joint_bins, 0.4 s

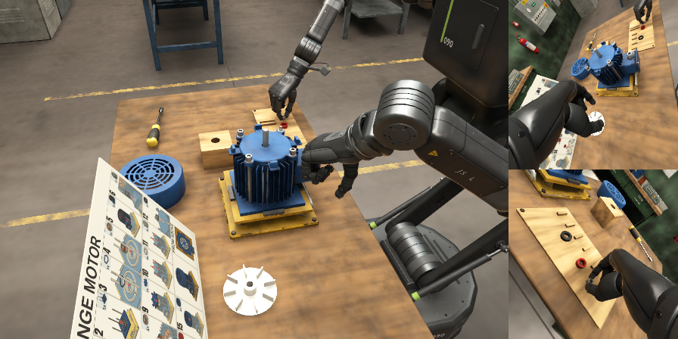R joints 73 73 -109 111 41 -26 42, 410 -306 24, 0 0 -100, 91 42 0, 1, tips 15 35 124, 16 58 125, 7 44 68, -10 40 60, -21 40 54. L joints 50 50 -25 96 82 -87 -27, 494 282 243, 0 0 -100, -57 82 0, 22, tips 15 -21 124, 15 -72 125, 6 -44 74, -10 -40 66, -21 -39 59. Torso joints 306. Base. Camera 720 756 702, -15 -76 -64, -98 20 -1

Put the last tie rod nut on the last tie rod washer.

136 130 128 135 139 121 120 1 128 128 128 128 128 128 128 128 126 128 129 126 127 128 126 128 128 128 128 128 128 128 58 128 128 128 128 128 128 128 128 128 128 128 128 128 128 128 128 128 128 128
